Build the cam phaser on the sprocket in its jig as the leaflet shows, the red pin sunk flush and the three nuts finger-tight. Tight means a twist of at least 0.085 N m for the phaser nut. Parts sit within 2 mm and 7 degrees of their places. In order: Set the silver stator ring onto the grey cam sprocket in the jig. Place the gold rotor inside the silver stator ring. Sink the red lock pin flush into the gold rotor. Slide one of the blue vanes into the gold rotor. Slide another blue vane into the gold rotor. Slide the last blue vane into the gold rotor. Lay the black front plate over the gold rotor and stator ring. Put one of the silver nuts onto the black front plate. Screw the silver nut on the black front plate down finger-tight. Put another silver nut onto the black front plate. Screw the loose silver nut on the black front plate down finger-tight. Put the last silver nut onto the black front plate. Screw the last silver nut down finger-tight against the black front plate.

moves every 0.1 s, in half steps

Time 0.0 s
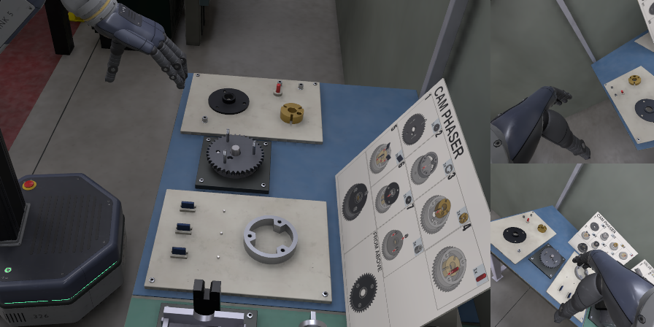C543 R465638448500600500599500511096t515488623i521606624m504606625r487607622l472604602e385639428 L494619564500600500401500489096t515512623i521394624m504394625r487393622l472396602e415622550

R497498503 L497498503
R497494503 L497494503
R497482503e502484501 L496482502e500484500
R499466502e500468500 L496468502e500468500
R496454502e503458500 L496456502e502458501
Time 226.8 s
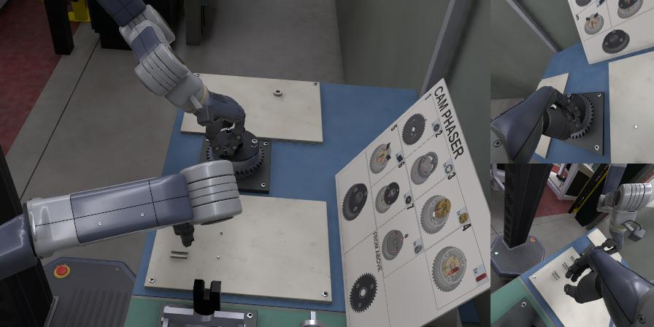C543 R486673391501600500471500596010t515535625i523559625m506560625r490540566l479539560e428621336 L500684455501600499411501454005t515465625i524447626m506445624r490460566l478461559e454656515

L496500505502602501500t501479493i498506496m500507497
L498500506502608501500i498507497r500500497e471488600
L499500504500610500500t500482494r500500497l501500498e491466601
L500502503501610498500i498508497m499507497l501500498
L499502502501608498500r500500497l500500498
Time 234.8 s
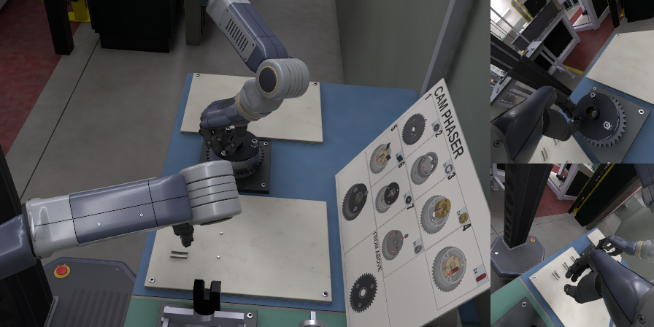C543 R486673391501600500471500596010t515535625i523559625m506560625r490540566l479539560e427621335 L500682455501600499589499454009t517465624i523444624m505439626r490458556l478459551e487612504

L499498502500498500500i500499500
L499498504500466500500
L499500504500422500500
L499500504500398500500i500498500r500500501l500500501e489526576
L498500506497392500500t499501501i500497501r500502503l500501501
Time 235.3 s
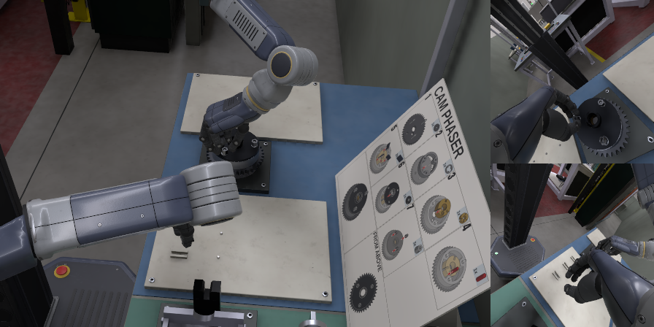C543 R486673391501600500471500596010t515535625i523559625m506560625r490540566l479539560e427621335 L500682455501600500600499502010t517466624i523443624m505439626r490458557l478459551e486616514

L496498505497392500500m501500500r500502506l500502505e473530601
L497498503498392499500t498501500i500498501r500501505l500501503
L497500503498392499500r500500503l500500504e451532598
L496500502497392500500i500499500r500500502l501501504
L497498503497396500500t500501500r500500502l501501504e444522579
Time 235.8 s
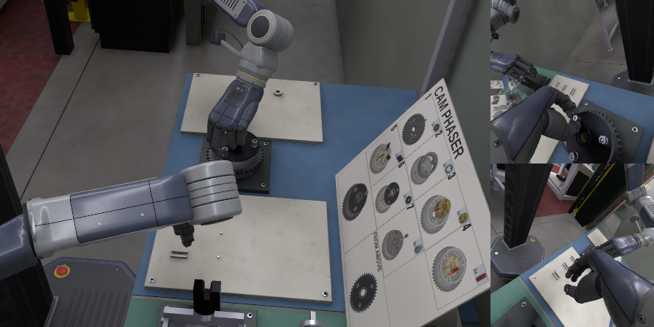C543 R486673391501600500471500596010t515535625i523559625m506560625r490540566l479539560e427621335 L500682456501600501548499587012t515467624i523440625m506439626r490460563l478460556e474625541

L497498503498402499500r500500502
L496500502500406500500r500500502e451524547
L494500500499412502500r500500502l500500501e451540526
L496500499497416500500
L496500499498414499500
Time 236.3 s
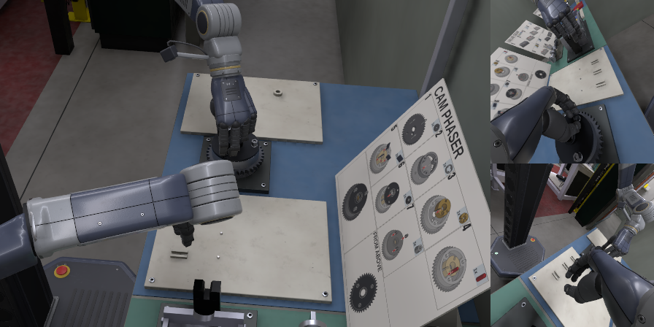C543 R486673391501600500471500596010t515535625i523559625m506560625r490540566l479539560e427621335 L499682456500600500463500593013t515467624i523439625m506439626r490460566l479461559e460633552

L497498500500412500500
L500498500500406500500
L500500500501398498500
L499500502501392498500
L497502500502390501500e503546394
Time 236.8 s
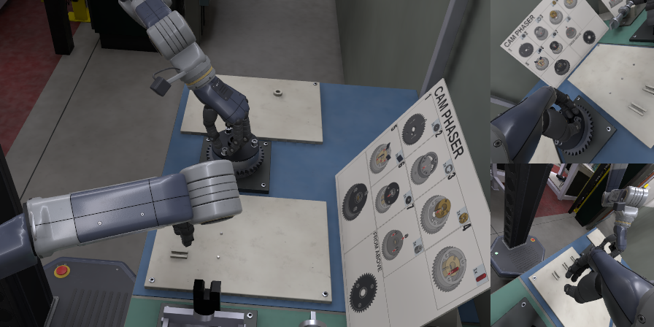C543 R486673391501600500471500596010t515535625i523559625m506560625r490540566l479539560e428621335 L500682455501600499403501526013t515467624i523439625m506439626r490460566l479461559e451652536

L497504500502390501500t500496500i500505500m500506500
L497502503503390500500e534504391
L496504502503412500500t500496500i500505500m500506500
L496508502503456500500t500501500i500506500m500506500
L495512503502488501500i500505500
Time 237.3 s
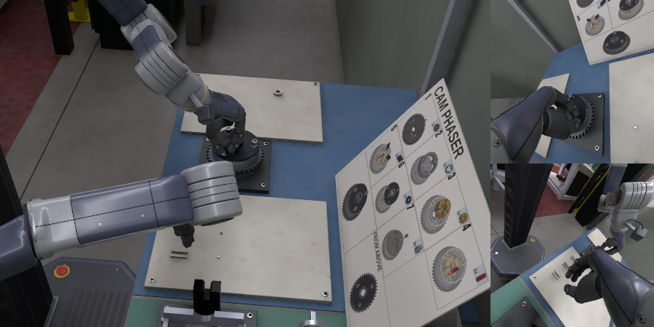C543 R486673391501600500471500596010t515535625i523559625m506560625r490540566l479539560e428621336 L500683455502600499415501447005t515465624i523445626m506445626r490460566l479461559e456655513

L496510505t501496499i500501499m500503498
L497506503502522501500t501485496i499504497m499505496r500500498l500500498
L496504502503566503500t502477492i498507496m499508495r500500497l501500497e483504559
L497502503502598501500t503475490i498510496m499509495e473500591
L499502504500608500500t502478491r500500497l501499497e471488603
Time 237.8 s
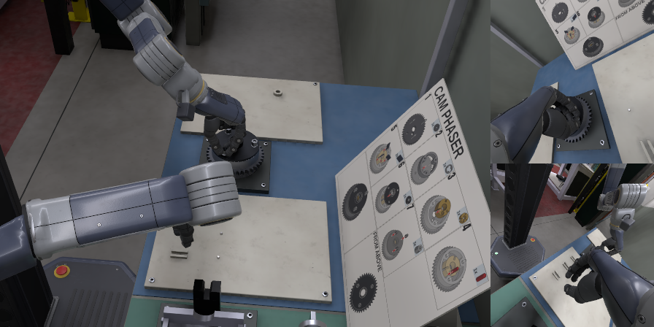C543 R485673391501600501471500596010t515535625i523559625m506560625r490540566l479539560e428621335 L499684455500600500401500486000t517463624i524447625m506448624r490460563l479461557e452656525

L499502504500610500500t500479491r500500497
L500502503501612498500i497510496l500500498e508448600
L499502502501608498500t498480492r500500497l500500498
L497502503502600501500
L497502503502594501500m500507497r500499497l500499498
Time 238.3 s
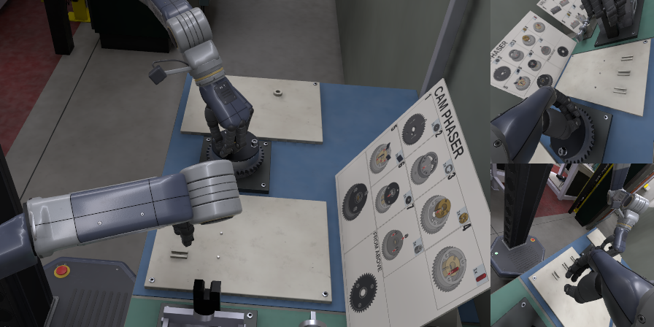C543 R486673392501600500471500596010t515535625i523559625m506560625r490540566l479539560e428621335 L499684456500600500435500576000t518461624i524446625m505449624r490460559l479460554e455641549

L497502503500590500500
L499502504500586500500
L500502503500586500500t497481492i497511495r499499499l500499499
L500502503500592500500
L499500502500586500500
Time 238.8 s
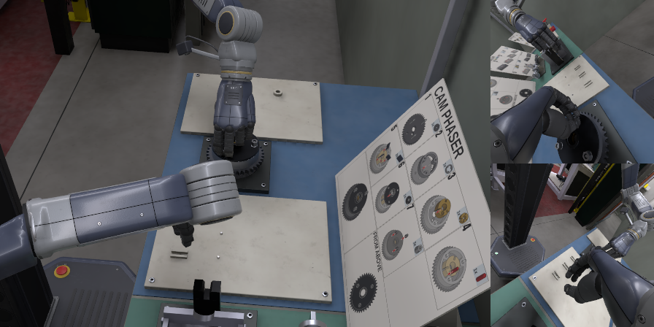C543 R486673391501600500471500596010t515535625i523559625m506560625r490540566l479539560e427621335 L500684456501600500514500599000t517461624i524446625m505448624r490459557l478459552e468627548

L499500502498552499500t496481492r500499499l500499499
hold
L497500500500504500500
hold
Lt495483493i497510496m500506497r500499499
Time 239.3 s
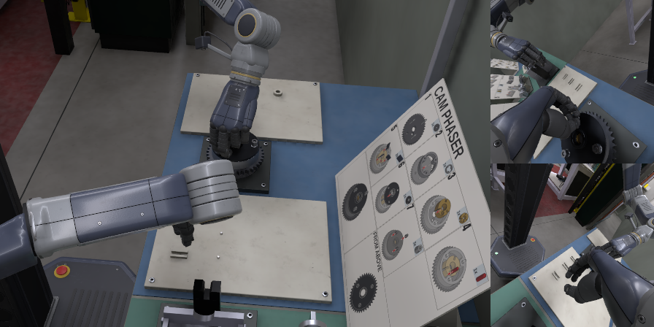C543 R486673391501600500471500596010t515535625i523559625m506560625r490540566l479539560e427621335 L500684456501600500536500593000t517461624i524446625m505448625r490458556l478458551e471627544

L499500502500510500500t496481491i497511495m500507496
L499502502500552500500e531484458
L499502502503592500500t496481492
L497502500503606500500
L497500500500598500500e544468408
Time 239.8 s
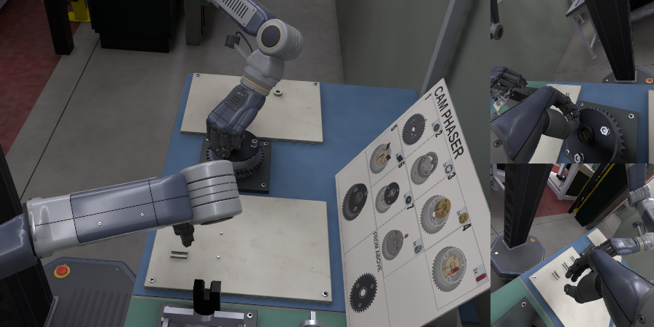C543 R486673391501600500471500596010t515535625i523559625m506560625r490540566l479539560e427621335 L500684455501600500581499558000t516461623i524446625m505448624r490457556l478458551e480622530

L497500500500560500500
hold
Lt495481491m501506497
L497500503
L497500503500512500500
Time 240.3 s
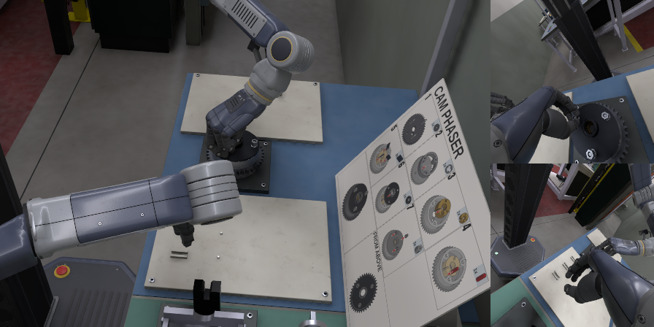C543 R486673391501600500471500596010t515535625i523559625m506560625r490540566l479539560e427621335 L500684455501600499593499536000t515462623i524445625m506448624r490457556l478458551e484619523

L496500505503552500500t495480492i497512495m500505498
L496500505503590500500e519472415
L497500503503606500500
L499500504501600498500t501480492i497514495m500503499
L500498506501558498500t511484494i497512496m499508496
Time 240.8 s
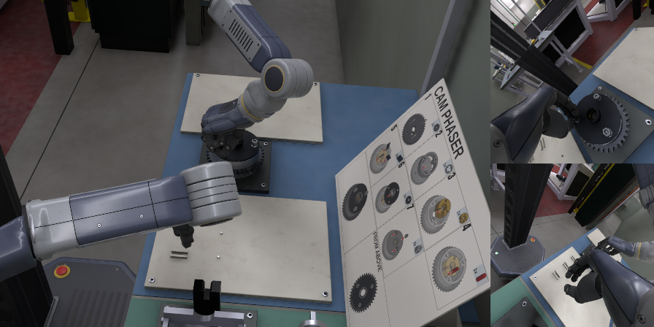C543 R485673391501600500471500596010t515535625i523559625m506560625r490540566l479539560e427621335 L499684455500600500592500461000t505454620i524446625m507448625r490457556l478458551e487614505

L503498505500518500500
Li498510496m498512494
Lm498513493
Lt510491497
L507492501t509498500i498504498m500508495r500501502l501501502
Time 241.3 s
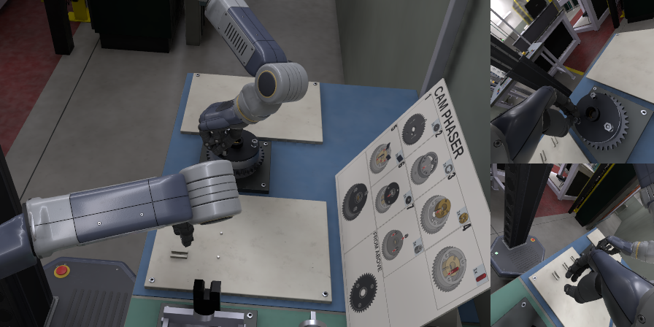C543 R486673391501600500471500596010t515535625i523559625m506560625r490540566l479539560e428621336 L499684455499600500589501453000t507450619i524448625m506444627r490457556l478458551e487614503

L506486502t508510504i500496500m500500497r500501503l501503504e504486501
Lt507517505i501491500m500495498r500502506l500502505
Lt507516505i501491501l500501504
Lt504512503i500493501l500500502
L497498503t502505501i499498500r500500502l500500502
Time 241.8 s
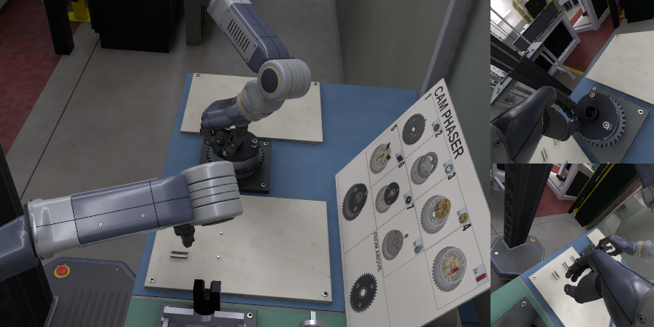C543 R486673391500600500471500596010t515535625i523559625m506560625r490540566l479539560e428621335 L500682455500600500589500454013t515467624i524439625m506439625r490459562l478460556e488612504

Lt501501500r500500502
Lt500499500r500500502
L499498502500472500500r500500502l501500502
L499500502498426499500r500500502
L497500503498398499500e491526577
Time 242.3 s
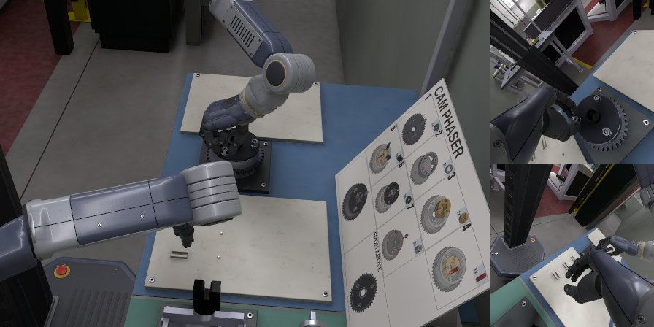C543 R486673391501600500471500596010t515535625i523559625m506560625r490540566l479539560e427621335 L500682455501600500598499479014t515468625i523439625m506439625r490459565l479460559e487615509

L498498506500392500500r500501501l500501501
L496498505499392502500e472530598
L496500502497392500500
L496498502498390499500e451532601
L497498503498390499500
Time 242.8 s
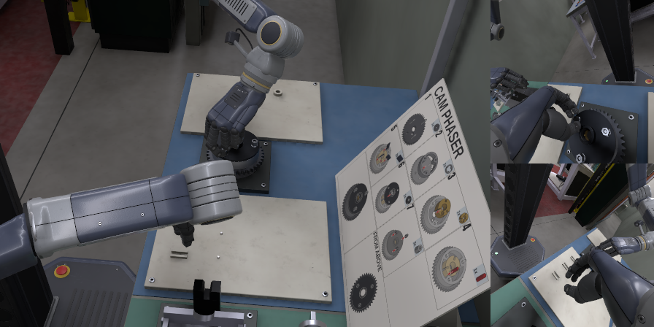C543 R486673391501600500471500596010t515535625i523559625m506560625r490540566l479539560e427621335 L500682456501600501567499574013t515467625i523439625m506439625r490460566l478461560e478623535

L497500503497396500500e446520583
L496500502497404500500
L496500502498410499500e455516548
L496500499498414499500e451536529
L496498499500416500500
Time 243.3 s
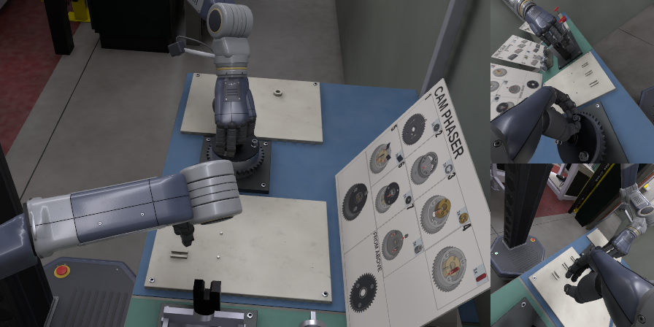C543 R486673391501600500471500596010t515535625i523559625m506560625r490540566l479539560e427621335 L500683456501600500482500598013t515467625i523439625m506439625r490460566l478461560e463629552

L496498499500414500500e459552496
L497500500498412499500
L497500500498408499500
L500500500500398500500
L500500500500392500500e487566409
